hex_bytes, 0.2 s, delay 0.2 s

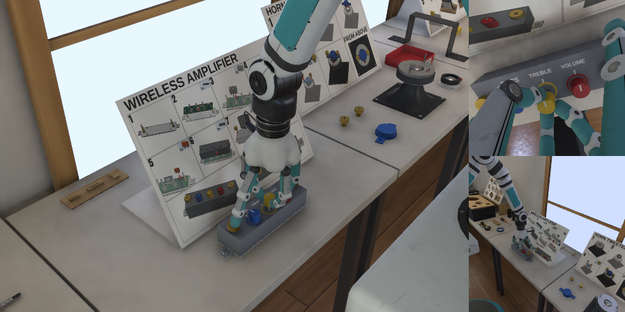R 68 628 744, 0 100 -2, 91 -1 -42, 14, tips 0 -15 145, 96 -31 142, 9 12 145, -9 13 146, -91 -29 145. Base. Camera 1505, 0 58 81, 100 0 0

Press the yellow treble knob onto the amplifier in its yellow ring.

7F5805806800800800FFF800800800800800800800800800800800800800800800800800800
